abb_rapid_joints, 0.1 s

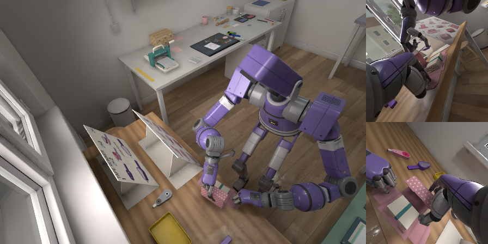R joints 73 23 -37 115 32 -95 28, 532 -58 85, 0 0 -100, 93 36 0, 45, tips 14 6 121, 15 89 122, 6 43 75, -10 40 66. L joints 47 41 -30 112 77 -40 -42, 490 57 12, 30 -42 -86, -36 78 -51, 0, tips 21 -44 80, 18 -48 125, 6 -44 74, -10 -40 66. Torso joints 344. Base. Camera 896 188 1001, -47 -50 -73, -66 74 -9
T_ROB_R: MoveAbsJ [72.8,23.1,-36.9,115.1,31.6,-95.2,27.8], vmax, fine, tool0;
T_ROB_R: g_MoveTo 45.4;
T_ROB_R: Set_thumb [14.4,5.8,121.2];
T_ROB_R: Set_index [15.1,89.3,122.2];
T_ROB_R: Set_middle [6.1,43.2,74.6];
T_ROB_R: Set_ring [-10.0,40.4,66.0];
T_ROB_L: MoveAbsJ [46.7,40.6,-30.0,111.9,77.5,-40.0,-42.4], vmax, fine, tool0;
T_ROB_L: g_MoveTo 0.0;
T_ROB_L: Set_thumb [21.3,-43.8,80.3];
T_ROB_L: Set_index [17.6,-48.1,124.6];
T_ROB_L: Set_middle [5.9,-43.8,74.2];
T_ROB_L: Set_ring [-10.1,-39.9,66.4];
Set_torso [344.1];
Set_base [0.0,0.0,0.0];

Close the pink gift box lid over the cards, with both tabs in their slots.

T_ROB_R: MoveAbsJ [68.3,26.5,-37.1,124.5,29.1,-94.4,31.3], vmax, fine, tool0;
T_ROB_R: g_MoveTo 44.6;
T_ROB_R: Set_thumb [15.4,5.8,121.2];
T_ROB_R: Set_index [15.7,87.3,122.2];
T_ROB_R: Set_middle [6.1,42.9,74.5];
T_ROB_R: Set_ring [-10.0,40.4,66.1];
T_ROB_L: MoveAbsJ [46.7,40.4,-30.3,111.3,77.4,-40.2,-42.9], vmax, fine, tool0;
T_ROB_L: Set_thumb [21.3,-43.9,79.9];
T_ROB_L: Set_index [18.2,-42.8,122.4];
T_ROB_L: Set_middle [5.9,-43.8,74.1];
T_ROB_L: Set_ring [-10.2,-40.1,65.6];
Set_base [0.1,0.0,0.0];
